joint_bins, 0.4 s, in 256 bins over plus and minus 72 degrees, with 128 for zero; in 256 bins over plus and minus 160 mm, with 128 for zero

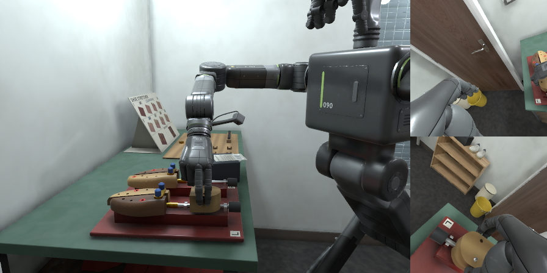R joints 93 25 -106 89 94 -37 -2, 504 11 86, -1 1 -100, 43 90 0, 54, tips 15 12 125, 24 81 125, 6 81 126, -10 43 56, -22 42 51. L joints 135 56 -80 117 98 -104 67, 358 225 445, 0 0 -100, -100 -10 0, 96, tips 15 12 123, 21 -106 124, 4 -106 125, -13 -107 122, -28 -104 102. Torso joints 300. Base. Camera 736 569 361, -38 -90 -22, -92 39 0

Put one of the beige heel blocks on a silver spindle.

127 128 128 127 127 129 128 103 129 128 128 128 128 128 128 128 128 128 128 128 128 128 128 128 128 128 128 128 128 128 255 128 128 128 128 128 128 128 128 128 128 128 128 128 128 128 128 128 128 128
